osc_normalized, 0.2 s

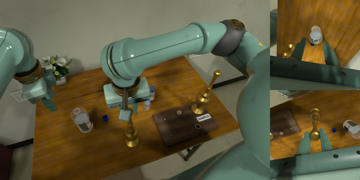R 407 115 253, 0 0 -100, 15 99 0, 24. L 534 329 263, 0 0 -100, 100 3 0, 44. Camera 169 181 678, 57 -22 -79, -38 -92 -2

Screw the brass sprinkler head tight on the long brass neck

[0.004, 0.003, -0.001, 0.005, -0.006, -0.618, 1.00, 0.000, 0.000, 0.000, 0.000, 0.000, 0.000, 0.20]
